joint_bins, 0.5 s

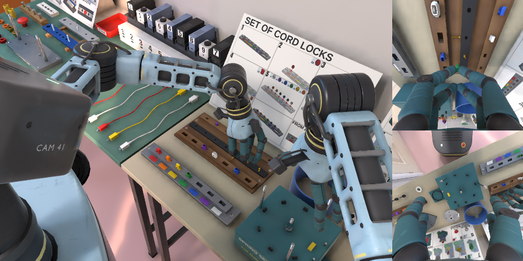R joints 89 1 -73 73 -96 106 161, 471 56 249, 0 0 -100, 0 100 0, 112, tips 19 -66 131, 19 66 131, -19 66 131, -19 -66 131. L joints 60 65 -71 95 -91 67 48, 507 285 70, 14 -31 -94, 92 38 1, 1, tips 18 8 131, 19 -9 131, -19 -6 131, -19 6 131. Torso joints 680. Base. Camera 158 -196 791, 26 63 -73, 92 -40 -2

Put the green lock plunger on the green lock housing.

128 128 128 127 128 128 127 255 128 128 128 128 128 128 128 128 128 128 128 128 102 204 123 207 132 93 134 1 128 127 128 128 129 128 128 129 128 128 128 128 128 128 128 128
